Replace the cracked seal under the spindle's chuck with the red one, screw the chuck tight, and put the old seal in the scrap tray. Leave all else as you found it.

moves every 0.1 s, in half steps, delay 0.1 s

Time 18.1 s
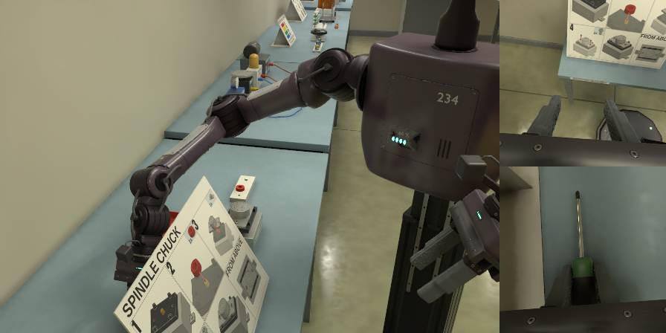C527 R439683429488587452403500525027e486603524 L555603369439579510516500599056e670564359

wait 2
R502490502
R502478502
R502462502
R500450502
R493442505
R489436509
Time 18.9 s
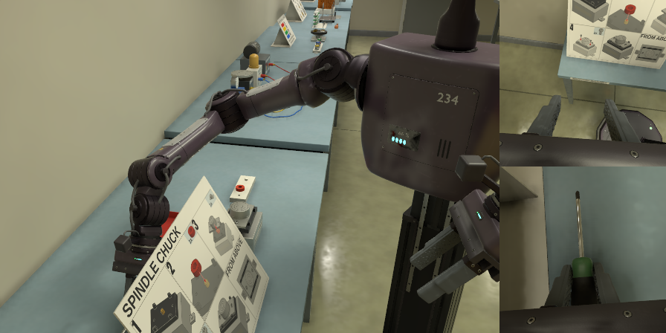C527 R439676429488587452403500525027e485600526 L555603369439579510516500599056e670564359

R484434515
R482438516
R485452513
R491468507
R498484504
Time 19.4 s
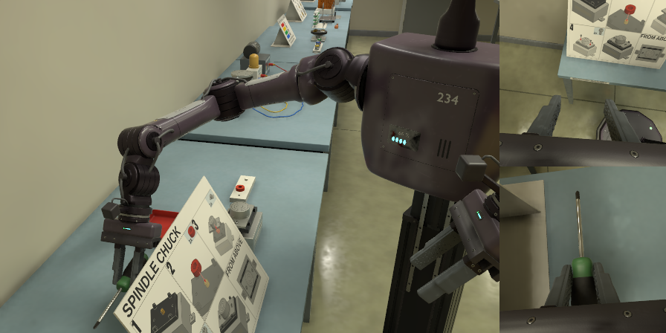C527 R434660433488587452403500525027e483593528 L555603369439579510516500599056e670564359

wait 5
R504498500
hold
hold
hold
B500500498
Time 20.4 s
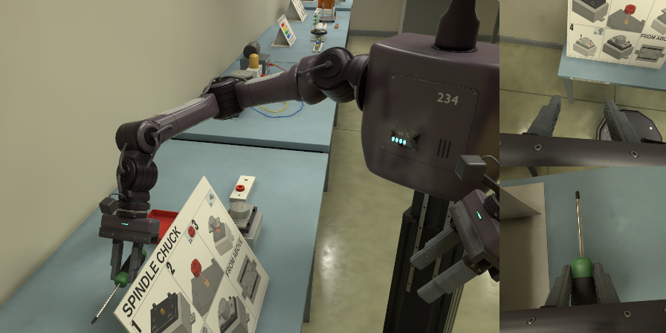C527 R434658433488587452403500525027e483593528 L555603369439579510516500599056e670564359

B499500492
B499500483
B498499473
B498499465
B497499457
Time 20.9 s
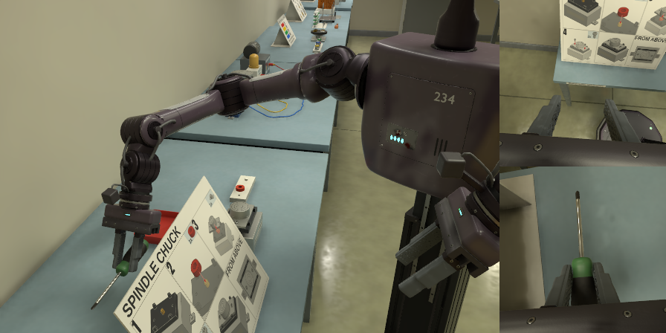C527 R432658444485587453405500531027e486593534 L548603373440579514523500597056e664564357

B497499449
B496498443
B496498437
B495498432
B495499427
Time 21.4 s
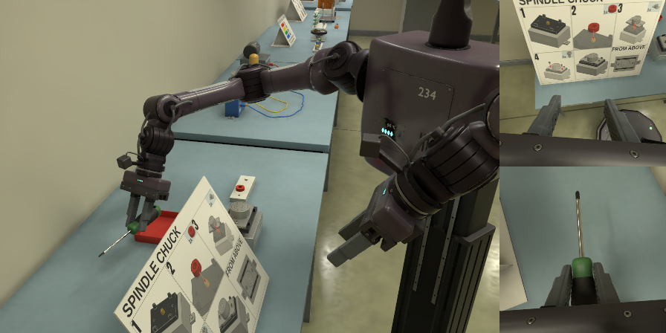C527 R430658484475587457414500551027e502593559 L528603389445579527543500590056e640564348

B495498425
B495498422
B494498421
B494499421
B495498423
